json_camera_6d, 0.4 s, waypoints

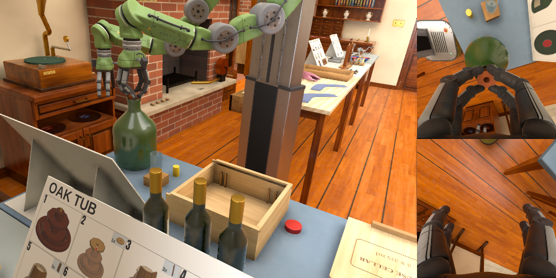R -462 -224 1436, -6 92 40, 11 40 -91, 126, tips 18 -74 147, 18 74 147, -18 74 147, -18 -74 147. L -257 -156 1087, -6 91 40, -79 20 -58, 3, tips 22 7 145, 18 -12 145, -18 -9 144, -18 11 144. Base. Camera 1336, 6 -91 -40
{"right": {"position": [-0.462, -0.224, 1.436], "rotation": [0.993, 0.010, 0.121, 0.107, 0.402, -0.910], "gripper": 0.126, "thumb": [0.018, -0.074, 0.147], "index": [0.018, 0.074, 0.147], "middle": [-0.018, 0.074, 0.147], "ring": [-0.018, -0.074, 0.147]}, "left": {"position": [-0.257, -0.156, 1.087], "rotation": [0.610, 0.355, -0.708, -0.790, 0.204, -0.578], "gripper": 0.003, "thumb": [0.022, 0.007, 0.145], "index": [0.018, -0.012, 0.145], "middle": [-0.018, -0.009, 0.144], "ring": [-0.018, 0.011, 0.144]}, "base": [0.000, 0.000, 0.000]}

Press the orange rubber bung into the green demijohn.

{"right": {"position": [-0.461, -0.224, 1.435], "rotation": [0.992, 0.010, 0.125, 0.110, 0.404, -0.908], "gripper": 0.126, "thumb": [0.018, -0.074, 0.147], "index": [0.018, 0.074, 0.147], "middle": [-0.018, 0.074, 0.147], "ring": [-0.018, -0.074, 0.147]}, "left": {"position": [-0.257, -0.154, 1.087], "rotation": [0.617, 0.354, -0.703, -0.785, 0.206, -0.584], "gripper": 0.053, "thumb": [0.019, 0.033, 0.147], "index": [0.018, -0.033, 0.146], "middle": [-0.018, -0.033, 0.147], "ring": [-0.018, 0.033, 0.146]}, "base": [0.000, 0.000, 0.000]}
